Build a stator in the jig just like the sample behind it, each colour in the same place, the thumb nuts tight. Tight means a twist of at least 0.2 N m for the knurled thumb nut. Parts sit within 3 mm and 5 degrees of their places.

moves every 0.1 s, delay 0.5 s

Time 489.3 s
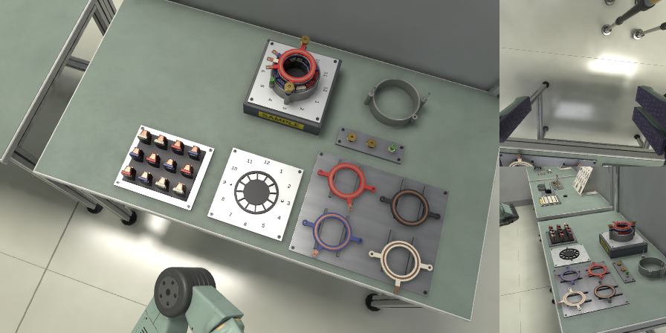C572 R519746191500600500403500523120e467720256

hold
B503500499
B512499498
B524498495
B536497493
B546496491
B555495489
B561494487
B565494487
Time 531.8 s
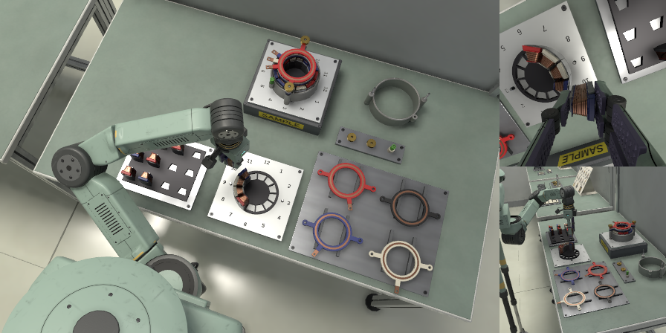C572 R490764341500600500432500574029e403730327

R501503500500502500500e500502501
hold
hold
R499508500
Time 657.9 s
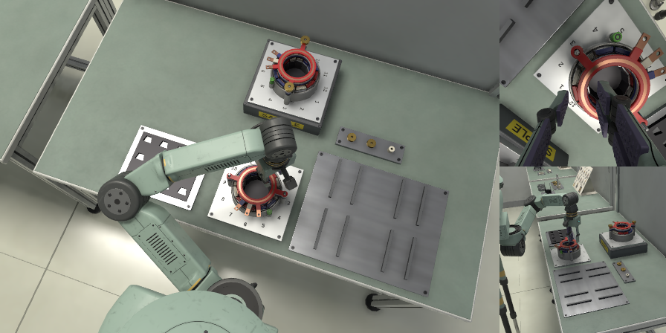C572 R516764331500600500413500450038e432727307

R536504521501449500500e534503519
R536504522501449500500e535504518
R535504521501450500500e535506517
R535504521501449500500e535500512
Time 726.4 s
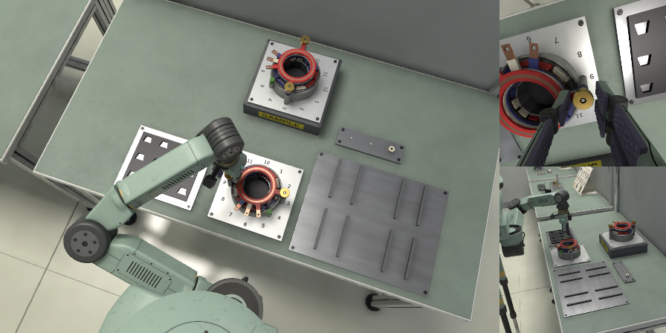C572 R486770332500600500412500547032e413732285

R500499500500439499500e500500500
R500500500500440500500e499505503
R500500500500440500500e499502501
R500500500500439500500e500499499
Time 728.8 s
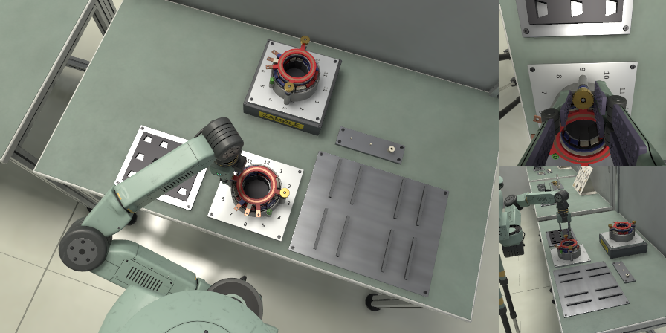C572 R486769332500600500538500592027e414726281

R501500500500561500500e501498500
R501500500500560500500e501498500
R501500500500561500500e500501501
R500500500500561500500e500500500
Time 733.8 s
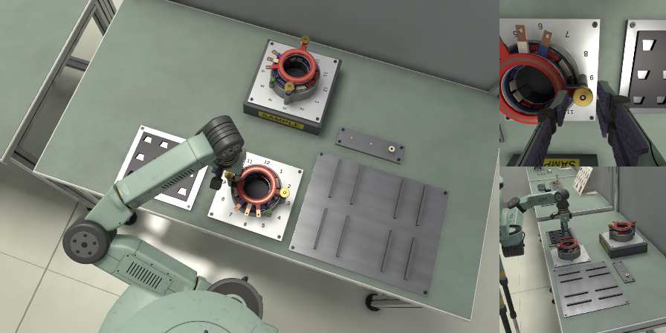C572 R486767333500600500406500533036e413730285

R466492504e495491476
R476495503e497494484
R487497502e499498493
R494499501
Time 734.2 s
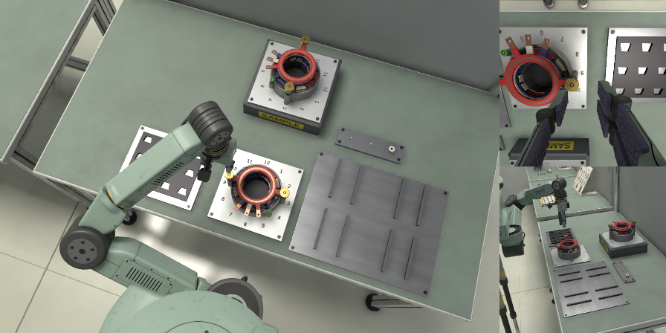C572 R478751333500600500406500533041e414725281

hold
hold
hold
hold
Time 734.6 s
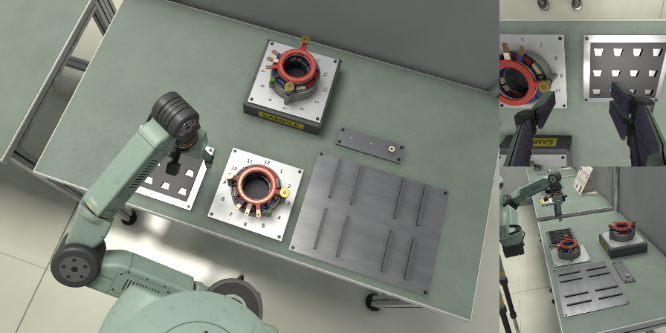C572 R464746335501600500406501533075e411724273

R500501500
hold
R500501500
hold
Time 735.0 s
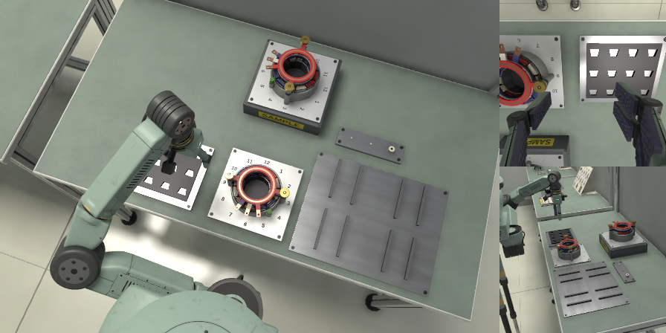C572 R463746335500600500406500533080e411724272

hold
hold
hold
hold
hold
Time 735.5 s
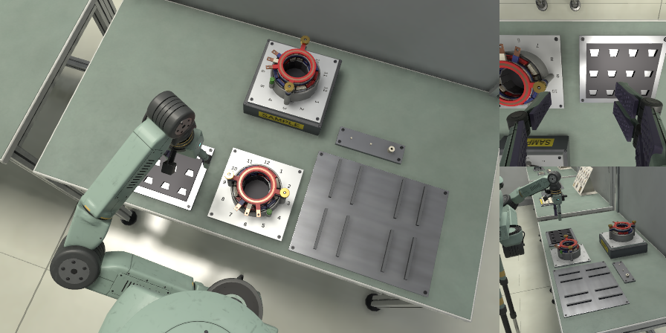C572 R463746335500600500406500533080e411724272

hold
hold
hold
hold
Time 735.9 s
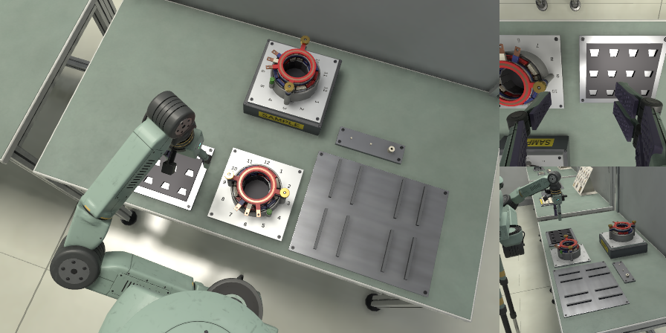C572 R463746335500600500406500533080e411724272

hold
hold
hold
hold
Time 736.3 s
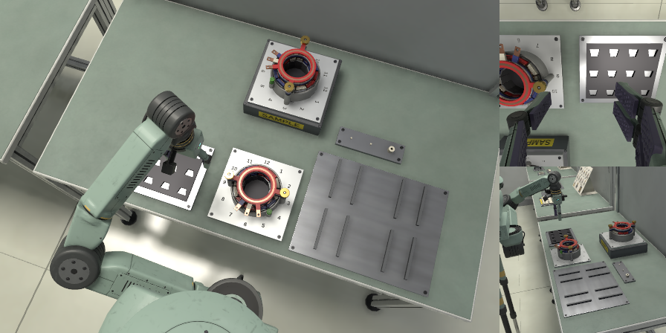C572 R463746335500600500406500533080e411724272

done
